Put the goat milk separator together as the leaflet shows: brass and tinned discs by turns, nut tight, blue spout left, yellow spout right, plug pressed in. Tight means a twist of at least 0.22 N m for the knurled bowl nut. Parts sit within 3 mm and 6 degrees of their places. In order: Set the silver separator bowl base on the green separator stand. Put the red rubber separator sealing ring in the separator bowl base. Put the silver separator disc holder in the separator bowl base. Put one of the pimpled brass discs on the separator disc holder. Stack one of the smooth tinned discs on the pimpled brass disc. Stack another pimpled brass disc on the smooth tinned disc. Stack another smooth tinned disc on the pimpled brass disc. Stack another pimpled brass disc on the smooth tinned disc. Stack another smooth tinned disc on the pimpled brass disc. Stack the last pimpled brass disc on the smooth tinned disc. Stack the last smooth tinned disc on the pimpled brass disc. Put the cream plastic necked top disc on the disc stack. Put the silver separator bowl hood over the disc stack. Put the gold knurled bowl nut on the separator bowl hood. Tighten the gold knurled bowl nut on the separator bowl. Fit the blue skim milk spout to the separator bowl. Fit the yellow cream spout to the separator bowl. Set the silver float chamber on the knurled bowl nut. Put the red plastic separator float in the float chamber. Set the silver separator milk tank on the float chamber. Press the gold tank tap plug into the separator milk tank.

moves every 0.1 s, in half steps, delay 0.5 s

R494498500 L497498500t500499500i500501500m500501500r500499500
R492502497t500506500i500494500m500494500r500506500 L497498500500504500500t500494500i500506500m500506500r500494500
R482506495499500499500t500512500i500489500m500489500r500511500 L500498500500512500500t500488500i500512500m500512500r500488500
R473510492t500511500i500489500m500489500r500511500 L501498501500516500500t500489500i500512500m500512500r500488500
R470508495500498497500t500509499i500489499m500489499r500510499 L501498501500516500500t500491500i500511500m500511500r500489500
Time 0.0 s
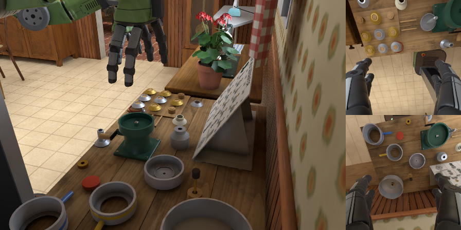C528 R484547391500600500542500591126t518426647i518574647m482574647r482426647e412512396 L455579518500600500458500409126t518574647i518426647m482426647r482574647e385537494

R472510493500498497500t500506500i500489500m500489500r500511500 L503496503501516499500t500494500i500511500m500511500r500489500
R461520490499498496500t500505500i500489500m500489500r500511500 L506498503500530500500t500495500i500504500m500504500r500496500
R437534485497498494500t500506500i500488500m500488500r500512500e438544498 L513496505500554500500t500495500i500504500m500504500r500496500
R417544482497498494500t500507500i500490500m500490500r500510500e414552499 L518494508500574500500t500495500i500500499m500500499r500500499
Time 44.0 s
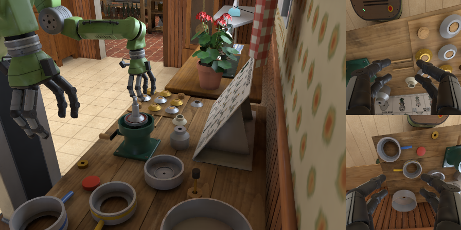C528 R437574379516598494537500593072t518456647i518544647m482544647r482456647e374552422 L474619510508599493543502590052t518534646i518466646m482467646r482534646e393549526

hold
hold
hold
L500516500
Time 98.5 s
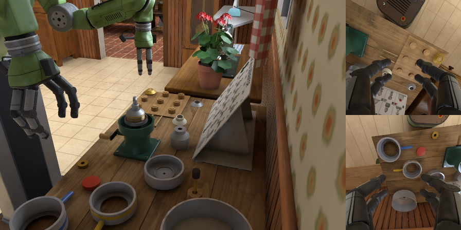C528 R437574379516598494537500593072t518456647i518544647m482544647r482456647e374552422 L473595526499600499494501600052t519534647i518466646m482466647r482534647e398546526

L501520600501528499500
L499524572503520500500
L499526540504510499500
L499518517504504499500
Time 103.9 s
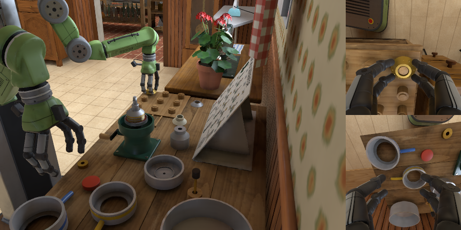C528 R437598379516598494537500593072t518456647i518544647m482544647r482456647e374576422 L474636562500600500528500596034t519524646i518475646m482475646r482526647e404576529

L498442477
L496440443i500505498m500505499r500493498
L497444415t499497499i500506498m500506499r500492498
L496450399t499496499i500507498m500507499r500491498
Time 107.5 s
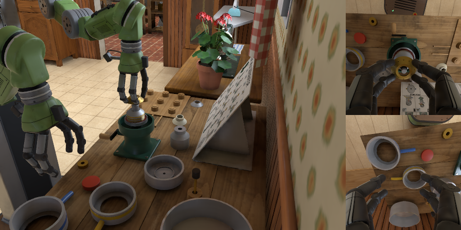C528 R437599379516598494537500593072t518456647i518544647m482544647r482456647e374576422 L471596451499600501528500596033t519524646i518475646m482476646r482526647e418548505

hold
Lm500504499
Lt500499500i500503499m500503499r500496499
Lt500509504i500492503m500492503r500506503
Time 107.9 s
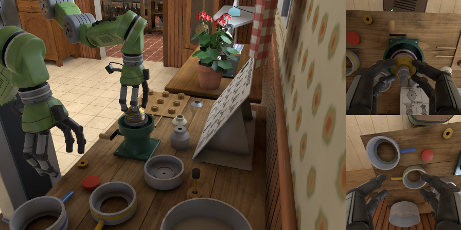C528 R437599379516598494537500593072t518456647i518544647m482544647r482456647e374576422 L471603451499600501528499596033t519524646i518475646m482476646r482526646e418551505

Lt500525505i500474504m500474505r500522504
Lt500541502i500462502m500462502r500541501
Lt500538497i500463498m500463498r500541497
Lt500525496m500475497
Li500485497m500484497
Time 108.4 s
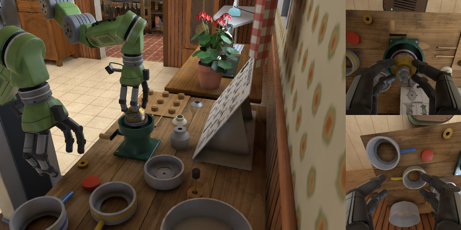C528 R437599379516598494537500593072t518456647i518544647m482544647r482456647e374576422 L471603451499600501528500596036t519526647i518474647m482475646r482527647e418551505

hold
Lt499502500
hold
L500492503t500493500i500504500m500504500r500496500
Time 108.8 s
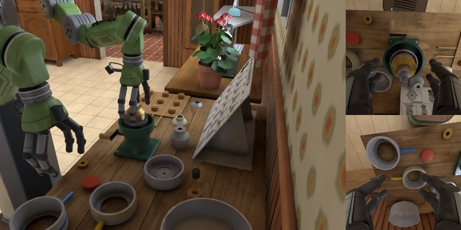C528 R437599379516598494537500593072t518456647i518544647m482544647r482456647e374576422 L471603451499600501528500596120t519570648i518434648m482434649r482570648e418551505

L501470504t500487500i500510500m500510500r500490500
L515460510t500489499i500511500m500511500r500488500
L543470525t500492499i500510499m500510499r500489500
L568488538t500494499i500510499m500510499r500489499
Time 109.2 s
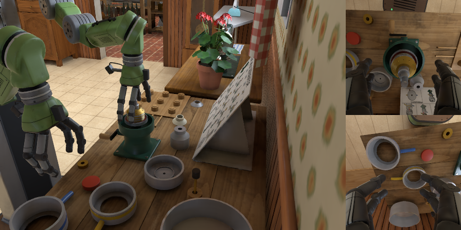C528 R437599379516598494537500593072t518456647i518544647m482544647r482456647e374576422 L471603451499600501528500596126t518575647i518426647m482426647r482573647e418551505

L589502545t500495500i500511500m500510500r500489500
L599512550t500495500i500512500m500511500r500488500
L602514553t500494500i500512499m500512500r500487497
L600514554t500492500i500512495m500511496r500488493e565504499
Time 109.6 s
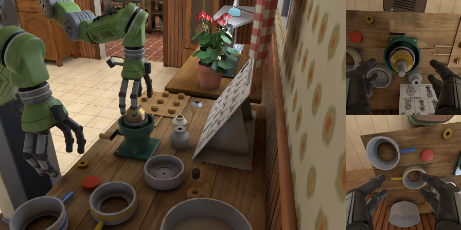C528 R437598379517598494537500593072t518456647i518544647m482544647r482456647e374576422 L475597453499600501528500596107t518561647i518438647m482438647r482561647e420548505

L597514557t500492500i500512489m500512491r500488487
L596518561t500492499i500513485m500513485r500489487
L593522567t500492495i500504493m500510487r500496493
L587526572t500491492i500504494m500503493r500497496
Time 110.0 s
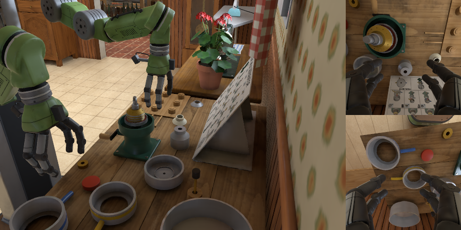C528 R437599379516598494537500593072t518456647i518544647m482544647r482456647e374576422 L495599463498600501528500596087t518554647i518452646m482451647r482547646e432547504

L577532579t500490488m500501497
L562536587t500490491i500501499r500499499
L547542593499500496500t500494500i500504499m500506498r500495498
L532546599t500502501i500500499m500501500r500500499
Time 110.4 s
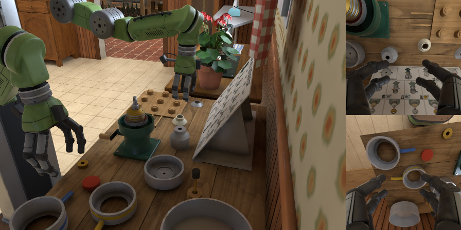C528 R437598379517598494537500593072t518456647i518544647m482544647r482456647e374576422 L516603476497600501528500596061t518544645i518467633m482468633r482532632e447546505

L517550602t500499496
L504552603t500500497i500502499m500501500r500499500
L493556603t500500498i500499500m500498500r500501500
L487554600t500499498
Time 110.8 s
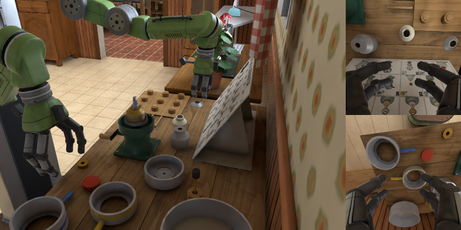C528 R437599379516598494537500593072t518456647i518544647m482544647r482456647e374576422 L530611494498600500528500596047t518532635i518469632m482470630r482531631e456545512

L486552596500502497500
L486546587
L488540575
L491532555
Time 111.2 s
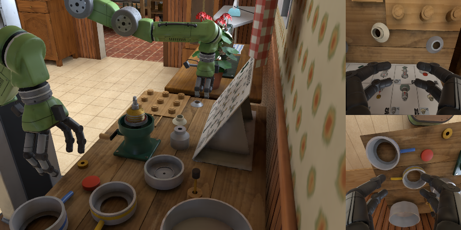C528 R437598379516598494537500593072t518456647i518544647m482544647r482456647e374576422 L532623518499600500528501596047t518533633i518470630m482470630r482530630e457549521

L495530532
L495526513
L497512503
hold
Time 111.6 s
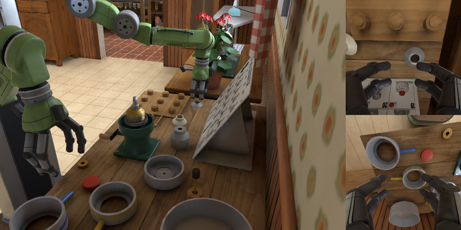C528 R437598379516598494537500593072t518456647i518544647m482544647r482456647e374576422 L530632534499600499529501596046t518531631i518469630m482469630r482531630e455552530

hold
hold
hold
hold
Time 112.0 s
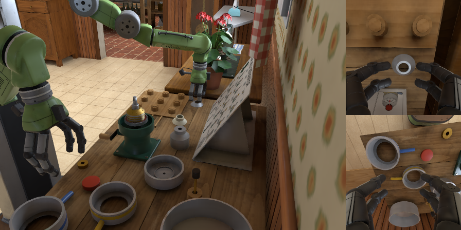C528 R438599379516598494537500593072t518456647i518544647m482544647r482456647e374576422 L529638539499600500529501596046t518531631i518469630m482469630r482531630e456553532

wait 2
L497514500
L496530498
L496532498
L497524500500498497500
hold
